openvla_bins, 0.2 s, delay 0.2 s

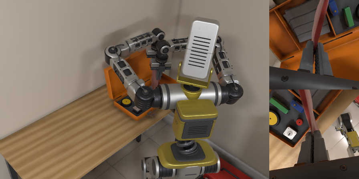R 134 -69 1700, -7 73 68, 99 -4 15, 2. L 118 -138 1786, -5 79 61, -99 4 -14, 6. Base. Camera 1208, 6 -79 -61

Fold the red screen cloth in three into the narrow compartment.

135 122 138 130 117 120 0 129 123 136 132 116 118 8 128 128 128
